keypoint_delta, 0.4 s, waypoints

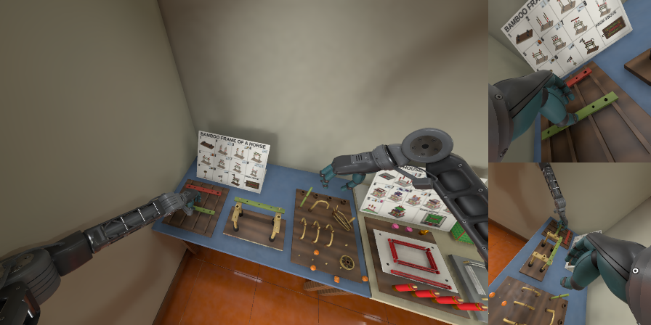R 286 436 274, 1 100 0, -94 1 33, 36, tips 15 21 124, 24 73 126, 7 72 126, -10 40 66. L -252 783 382, 0 100 -1, -26 0 -97, 30, tips 15 -24 125, 24 -69 126, 6 -69 125, -10 -40 66. Base. Camera 855, 0 76 65, 100 0 0

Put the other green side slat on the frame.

R500500500497500502505500499t500500500i500500500m500500500r500500500 L494551498500501502501500501t500500500m500501500r500500500 B500500500
